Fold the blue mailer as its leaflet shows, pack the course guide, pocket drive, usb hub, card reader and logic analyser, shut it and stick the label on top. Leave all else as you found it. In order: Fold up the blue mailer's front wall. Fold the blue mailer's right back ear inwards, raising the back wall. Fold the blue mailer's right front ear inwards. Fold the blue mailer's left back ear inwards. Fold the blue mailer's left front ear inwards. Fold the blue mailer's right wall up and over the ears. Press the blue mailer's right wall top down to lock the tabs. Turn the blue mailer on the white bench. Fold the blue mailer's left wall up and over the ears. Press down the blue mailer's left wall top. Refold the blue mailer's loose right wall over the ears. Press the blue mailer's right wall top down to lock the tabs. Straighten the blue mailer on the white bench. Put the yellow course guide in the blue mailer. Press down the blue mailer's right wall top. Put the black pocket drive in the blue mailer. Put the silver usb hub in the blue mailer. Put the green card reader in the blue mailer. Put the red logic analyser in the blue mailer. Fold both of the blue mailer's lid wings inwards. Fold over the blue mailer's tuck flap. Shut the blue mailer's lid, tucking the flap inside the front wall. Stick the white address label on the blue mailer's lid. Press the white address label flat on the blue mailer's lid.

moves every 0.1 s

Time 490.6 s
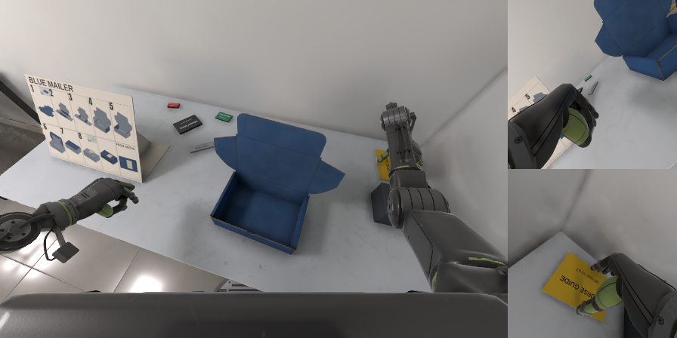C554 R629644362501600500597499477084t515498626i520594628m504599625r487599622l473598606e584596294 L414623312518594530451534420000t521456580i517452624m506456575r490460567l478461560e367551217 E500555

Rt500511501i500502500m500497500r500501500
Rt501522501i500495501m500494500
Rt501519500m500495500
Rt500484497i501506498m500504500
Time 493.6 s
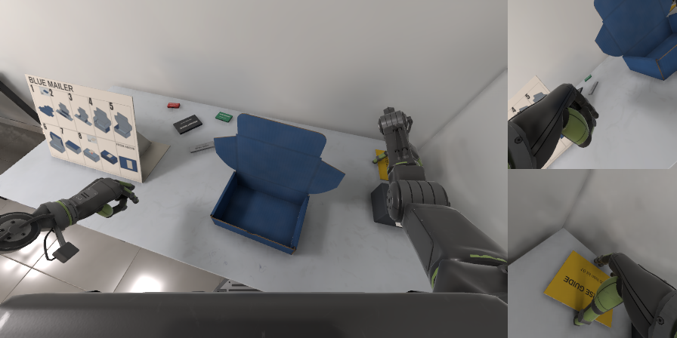C554 R631650363501600498597498477096t516485622i522613621m504615624r485631610l472594607e583593296 L414623312518594530451534420000t521456580i517452624m506456575r490460567l478461560e367551217 E500555

Rt502500500i500497501m501495501l500501499
Rt501503501m500495501
Rt497504501i500496502l500501499
Rt495504501i500496502
Rt495502501i500496502l499501500
Rt497500500i500499500m500499501
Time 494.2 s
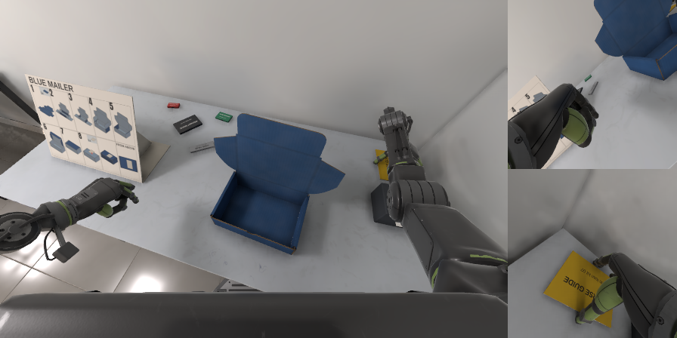C554 R631649363501600498597498477096t513488623i521607624m504612624r485631610l473592608e583593296 L414623312518594530451534420000t521456580i517452624m506456575r490460567l478461560e367551217 E500555

Rt499500500i500502500
Rt502499499i500502499m499500500l500501499
Rt504499500l500502499
Rt499502501i500498501m500498501l500502499
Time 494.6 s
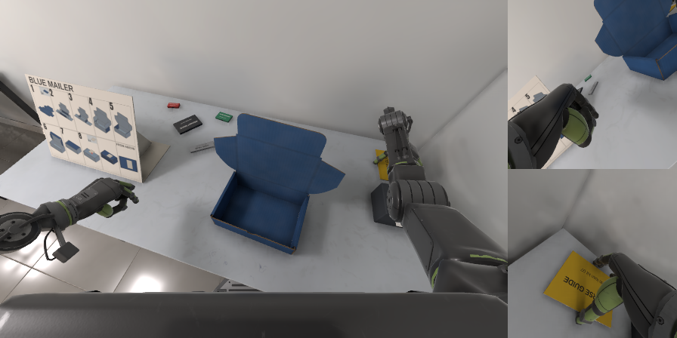C554 R631649363501600498597498477096t513487622i521608623m504612625r485631610l473592608e583593296 L414623312518594530451534420000t521456580i517452624m506456575r490460567l478461560e367551217 E500555

Ri500496501m500498501l500502499
Rt497503501i500498501
Rt498501500
Rt500501500i500499500l500501500
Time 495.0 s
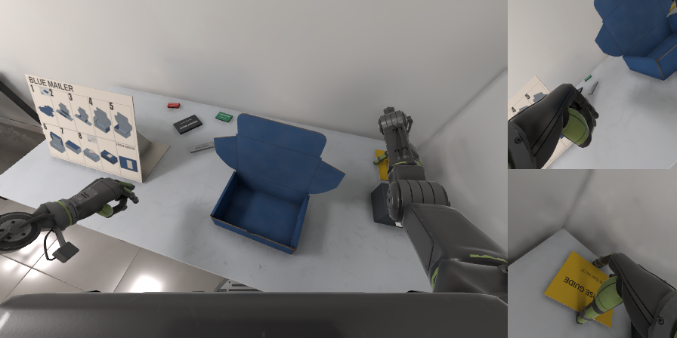C554 R631649363501600498597498477096t512488623i521607624m504612625r485631610l473590609e583593297 L414623312518594530451534420000t521456580i517452624m506456575r490460567l478461560e367551217 E500555

R501500499499500501500t502500500i500502499m500499500
R501500499498500501500t504500500i500502499
R500500500498500501500t502500500i500497501l499501500
Rt500501500i500496501l499501499
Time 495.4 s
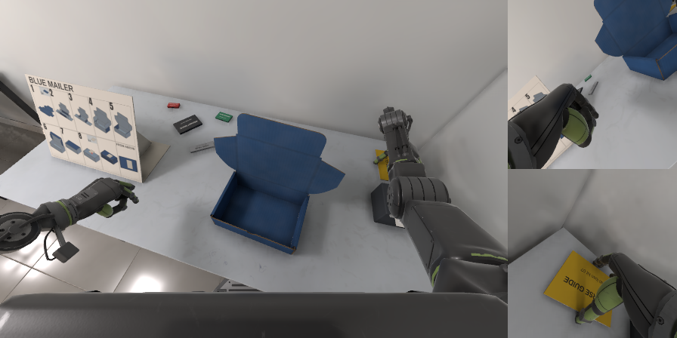C554 R631649363501600496597498477096t514488623i521607624m504612625r485631610l473592608e583591298 L414623312518594530451534420000t521456580i517452624m506456575r490460567l478461560e367551217 E500555

Rt499501500
R501500499t498501500i500496501m500498500
Rt500503500i500496501m500495501l501502499
Rt500502500i500496501l501502499
Rt501504501m500497501l500502500
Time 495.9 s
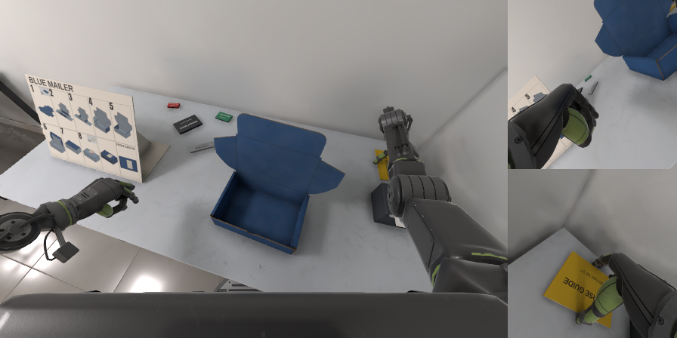C554 R631649363501600495597498477096t513488622i521604624m504610625r485631610l474588609e583591298 L414623312518594530451534420000t521456580i517452624m506456575r490460567l478461560e367551217 E500555

Rt501507502l499501500
Rt501508502l499501500
Rt500509502l499501500
Rt500509502m500499500
Rt500510502l500501500
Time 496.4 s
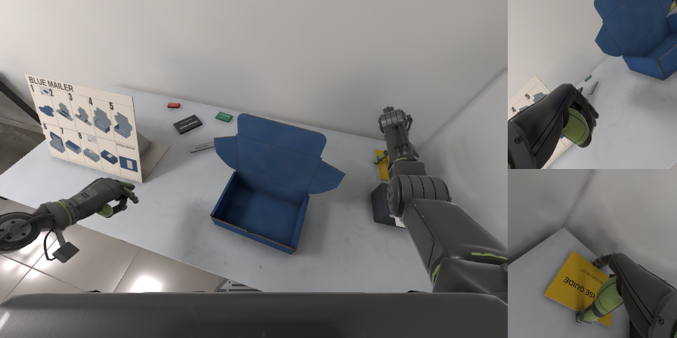C554 R631649363501600495597498477096t513491623i522605624m504610625r485631610l473590609e583591298 L414623312518594530451534420000t521456580i517452624m506456575r490460567l478461560e367551217 E500555

Rl500501499
hold
hold
Rt504510502m500498501l499505498
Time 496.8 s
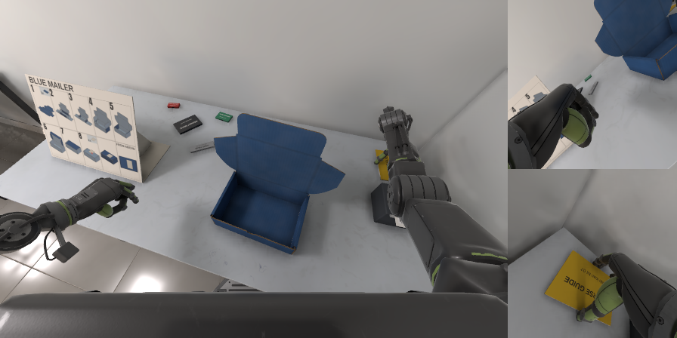C554 R631649363500600496597499477096t513492623i522606623m504610625r485631610l473591608e583591298 L414623312518594530451534420000t521456580i517452624m506456575r490460567l478461560e367551217 E500555

Rt505512502l499505498
Rt505515502m500497500l499505498
Rt504516502l499505498
Rt502516502l499505498
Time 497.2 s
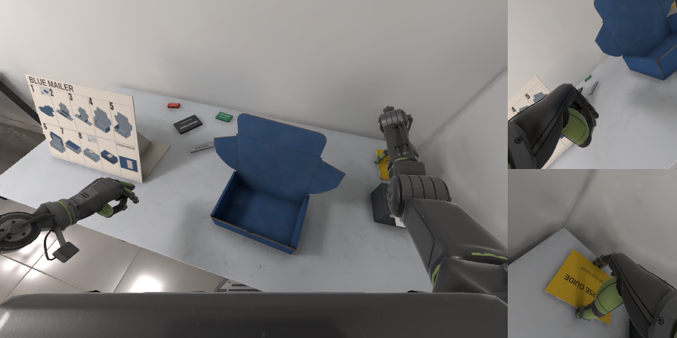C554 R631649363500600496597499477096t516495624i522607623m504610624r485631610l471598605e583591298 L414623312518594530451535420000t521456580i517452624m506456575r490460567l478461560e367551218 E500555

Rt500516501i500493502m500497501l499505498
Rt498507501m500493501l499505497
Rt497507500l499503498
Rt497506500i500497501l499503498
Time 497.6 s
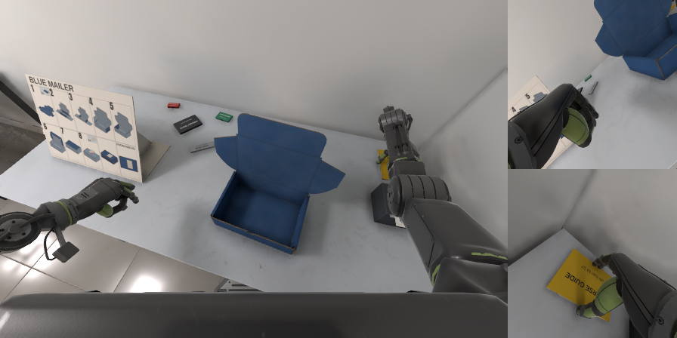C554 R631649363501600496597498477092t515499624i522604624m503608624r485631610l470604602e583591299 L414623312518594530451534420000t521456580i517452624m506456575r490460567l478461560e367551218 E500555

Rt497508500m500496501l498505497
Rt498507501
Rt499508501l499505497
Rt500509501l499504497
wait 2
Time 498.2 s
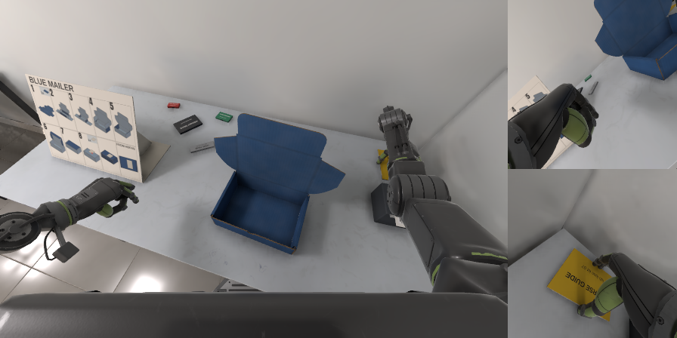C554 R631649364501600496597498477091t514501624i521605624m503608624r485631610l468610599e583590299 L414623312518594530451535420000t521456580i517452624m506456575r490460567l478461560e367551218 E500555

hold
R501496497t501499500l499503497
R501491497t502500500
R502491499t502500500
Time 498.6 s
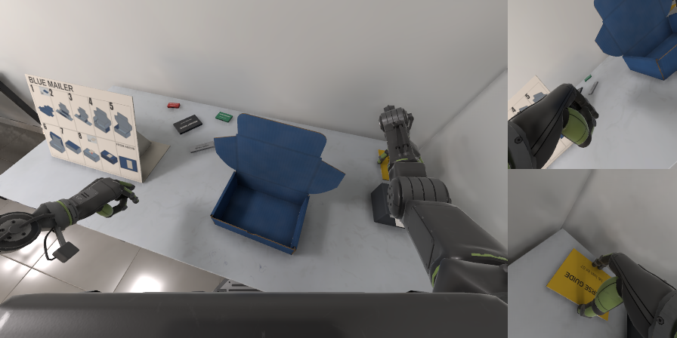C554 R631647363501600495597498477088t515501624i522602625m503605625r485631610l468609599e583591297 L414623312518594530451534420000t521456580i517452624m506456575r490460567l478461560e367551217 E500555

Rt500499500
R500498499
hold
R501499499500498500500t499505500i499491501m501494500r503475511l504492505
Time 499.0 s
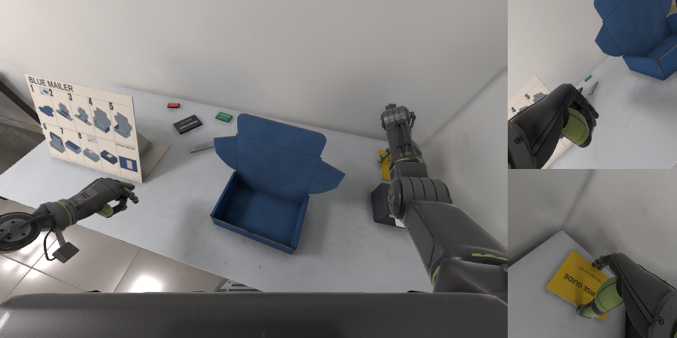C554 R631646363500600495597499477088t515500624i521601625m503604625r485630611l468609599e584591297 L414623311518594530451534420000t521456580i517452624m506456575r490460567l478461560e367551217 E500555

R502499499501492500500t500511500i499485501m501488500r503469511l504486508
R503500498501486500500t500510500i500487500m500488500r502475508
R504500497501483500500t500508500i500490500m500488500r500490502l501490504
R505499497501482500500t500507500i500489500m500488500r500487500l501489503
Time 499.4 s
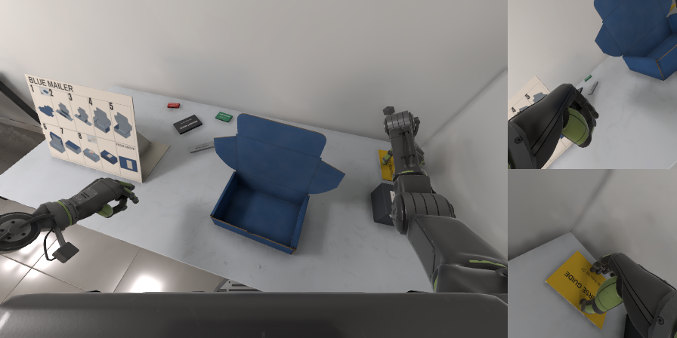C554 R632646363501600497600499498060t515512625i521584626m504588625r487599622l472592608e586597291 L414623311518594530451534420000t521456580i517452624m506456575r490460567l478461560e367551217 E500555

R505499498501482500500i500495500m500488500r500488500l500490502
R504499498501482500500t499500500i500495500m500495500r500488500l500492501
R504499499501482500500t500501500m500495500r500488500l500494500
R504499499501482500500m500499500r500490500l500496500
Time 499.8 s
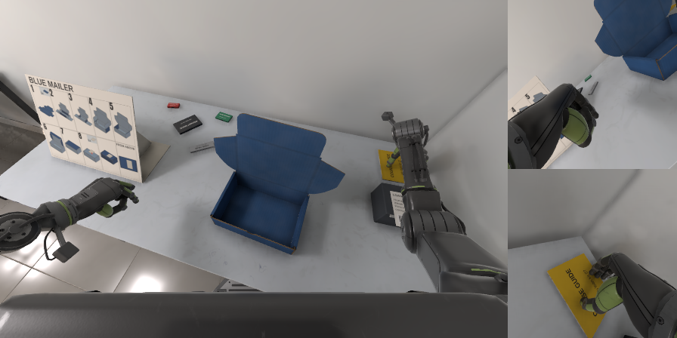C554 R634646362502600498597498525049t515515625i521578626m504579625r487582622l472581609e590602283 L414623312518594530451534420000t521456580i517452624m506456575r490460567l478461560e367551218 E500555

R504499498502483501500t501511498i500494499m500496499
R504500497502483501500t500502500i500498500m500499500l500499500
R505499497501482500500t500499500i500501500
R505499498501483500500
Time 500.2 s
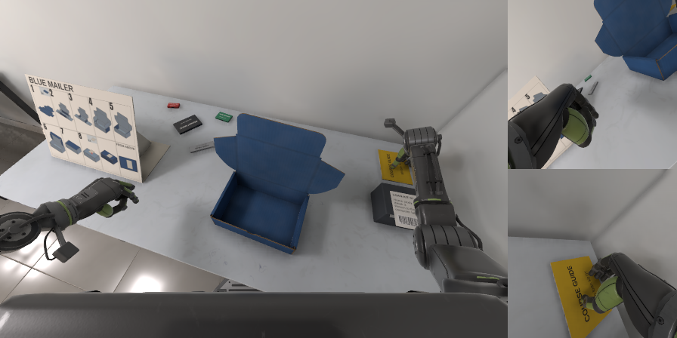C554 R636646362502600500587498549044t515518624i521576625m504578625r487578622l472580609e595604276 L414623312518594530451534420000t521456580i517452624m506456575r490460567l478461560e366551218 E500555

R503499499501490500500t500498500
R501499499
hold
R500499499500500500500
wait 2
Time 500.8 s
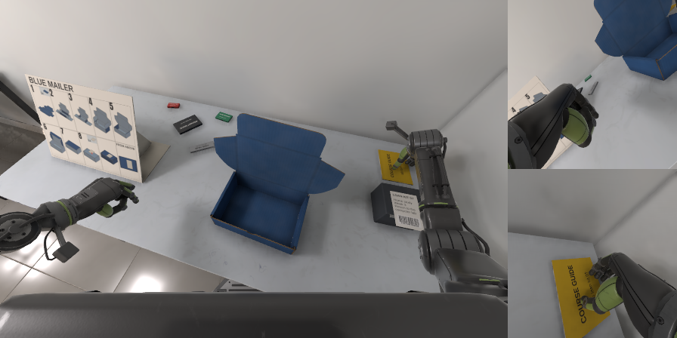C554 R636646362502600501584498554046t515517624i521577625m504578625r487578622l472580609e597604273 L414623312518594530451534420000t521456580i517452624m506456575r490460567l478461560e366551218 E500555

R500501499
R500504499
R499505499
R499505498
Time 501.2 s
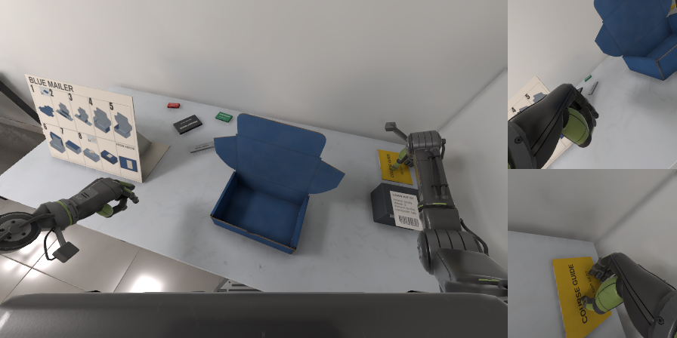C554 R636647362502600501584498554046t515517624i521577625m504578625r487578622l472580609e597604273 L414623312518594530451534420000t521456580i517452624m506456575r490460567l478461560e367551218 E500555

hold
hold
Rt500498501
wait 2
R501502499t500497500
R500501499500499500500
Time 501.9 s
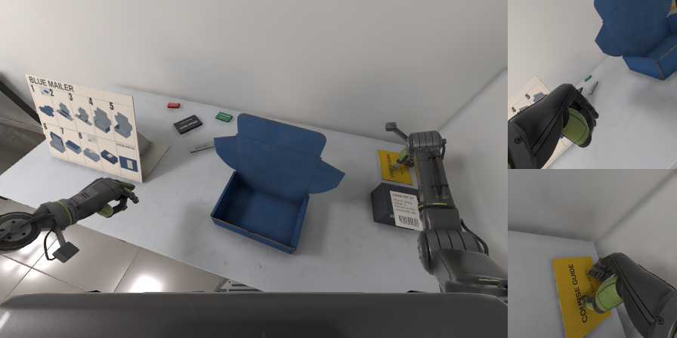C554 R636647362502600501584498554045t515517624i521577625m504578625r487578622l472580609e597604273 L414623312518594530451535420000t521456580i517452624m506456575r490460567l478461560e367551218 E500555

R494501501500493500500
R487500503500488500500
R484500505500485500500t500497500
R483500506500485500500
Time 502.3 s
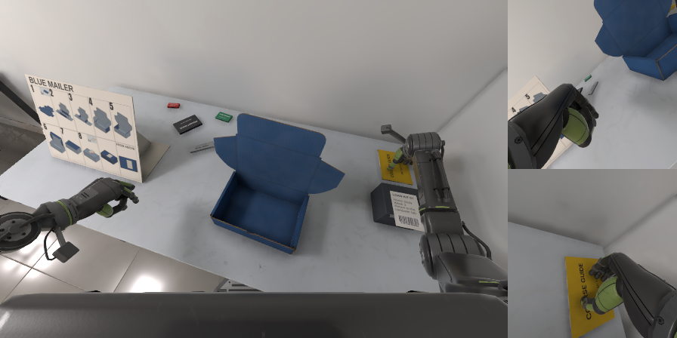C554 R631647364501600501573498568047t515515624i521577625m504578625r487578622l472580609e597605272 L414623312518594530451534420000t521456580i517452624m506456575r490460567l478461560e366551218 E500555

R483500506500485500500
R483499506501484500500t500499501
R484500506501483500500
R485500506500485501500t501500501
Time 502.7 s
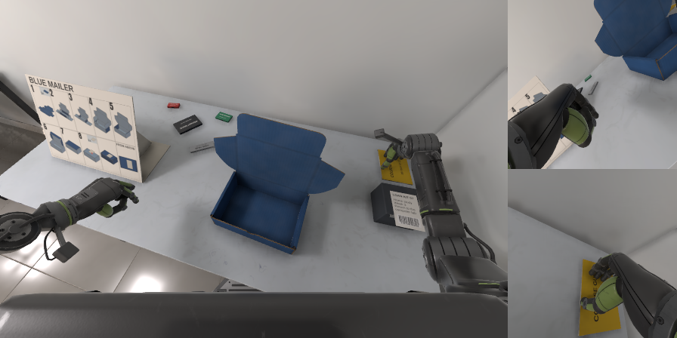C554 R624647367501600501555498583048t514515625i521577625m504578625r487578622l472580609e599605270 L414623312518594530451534420000t521456580i517452624m506456575r490460567l478461560e367551218 E500555

R490501503500491501500t501501500
Rt502501500
R500500500
R501499500500500500500t500501499
hold
Ri500501500
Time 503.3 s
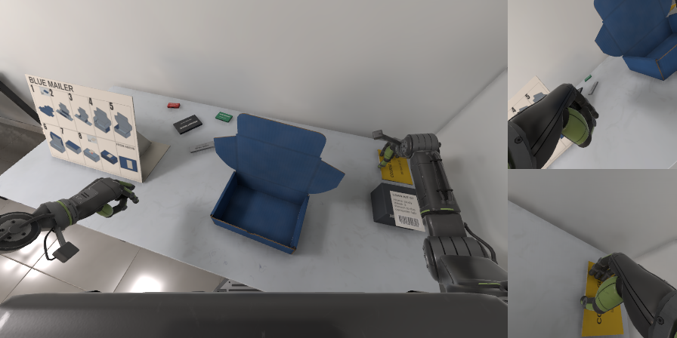C554 R622648367501600501551498586046t515516624i521577625m504577625r487578622l472580609e599604270 L414623312518594530451534420000t521456580i517452624m506456575r490460567l478461560e367551218 E500555

R500498499
R500494499
R500490499
R500491499
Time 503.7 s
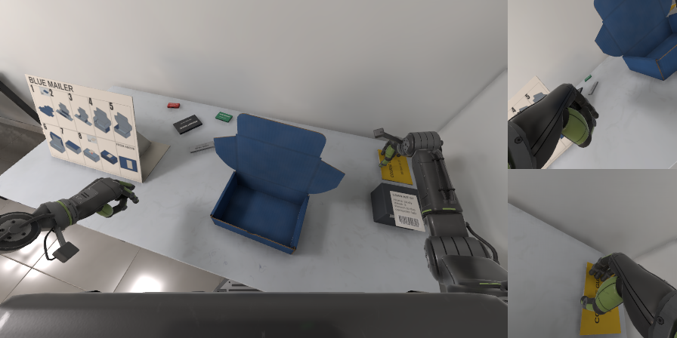C554 R622645367501600501551498586047t515516624i521578625m504577625r487578622l472580609e599604270 L414623312518594530451534420000t521456580i517452624m506456575r490460567l478461560e366551218 E500555

hold
hold
hold
R506500498t500488500i500512500m500512500r500512500l500512499
R512500495t500476500i500523500m500523500r500522500l500521495
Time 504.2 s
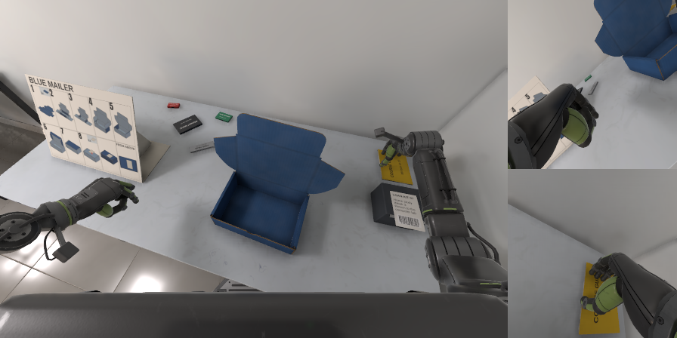C554 R623645367501600501551499586052t515514624i521581626m504580625r487581622l472584609e600604270 L414623312518594530451534420000t521456580i517452624m506456575r490460567l478461560e367551218 E500555

R515499494499500500500t500477500i500522500m500525500r500521500l500520493
R514499494t500484498
R514499494t500494499i500505499r500508499
R513500494499500500500
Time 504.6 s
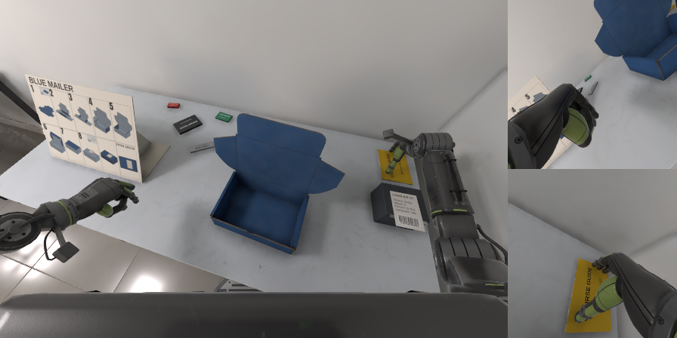C554 R629645365501600500551499586096t515489623i521603625m504605626r487603622l472603603e602602269 L414623312518594530451534420000t521456580i517452624m506456575r490460567l478461560e366551218 E500555

R514499494r500503500
R512500494
R508503495
R503505497
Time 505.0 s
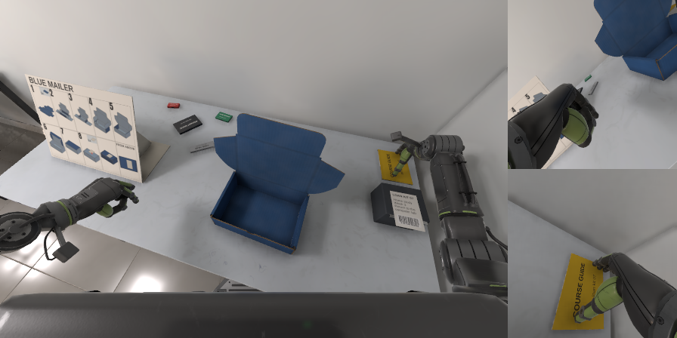C554 R634646363501600499551500586096t515489623i521605625m504605626r487606622l472604602e604601268 L414623312518594530451534420000t521456580i517452624m506456575r490460567l478461560e366551218 E500555

R500506499500499499500
R499506499
hold
R500502499
